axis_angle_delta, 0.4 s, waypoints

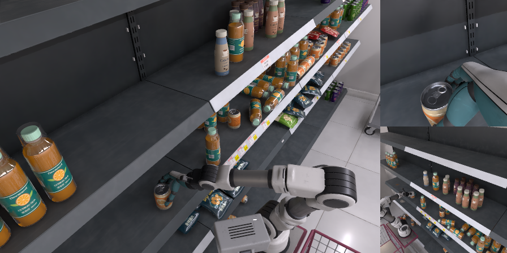R 621 154 64, 38 60 -71, 84 -54 0, 86, tips 15 -4 124, 21 97 125, 4 97 126, -13 98 121. Camera 44 597 916, 54 -59 -60, -78 -62 -9

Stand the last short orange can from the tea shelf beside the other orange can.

position: -7.0 -6.8 6.6; rotation: -0.17 -0.19 -0.97 1.6; gripper: 8.6; index: 0.0 0.0 0.0; middle: 0.0 0.0 0.0; ring: 0.0 0.0 0.0
